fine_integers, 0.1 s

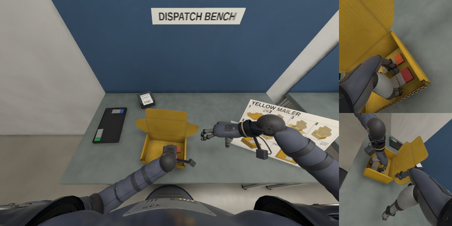R 353 -216 202, 3 7 -100, 35 94 7, 96, tips 16 -12 123, 24 104 125, 6 106 125, -10 40 66, -21 39 60. L 333 -19 21, -12 1 -99, -99 12 12, 42, tips 15 -17 124, 24 -74 126, 7 -75 125, -10 -42 56, -22 -41 51. Base. Head 0 52. Camera 125 0 706, 62 0 -78, 0 -100 0
35295,-21623,20195,5506,30777,1091,9600,1554,-1199,12284,2375,10424,12482,608,10647,12507,-1014,4032,6640,-2137,3918,5992,33329,-1890,2102,20265,-22916,-1351,4169,1480,-1744,12433,2378,-7368,12551,677,-7457,12488,-962,-4174,5614,-2180,-4120,5100,0,0,0,-10,8993

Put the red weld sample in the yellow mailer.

35314,-21610,20195,5507,30779,1089,9600,1557,-1141,12312,2343,10529,12455,676,10604,12548,-1020,4054,6635,-2058,3859,6050,33333,-1902,4392,20248,-22909,-1369,4254,1490,-1730,12434,2375,-7375,12549,699,-7613,12510,-976,-4134,5613,-2145,-4122,5100,10,1,0,-14,8992
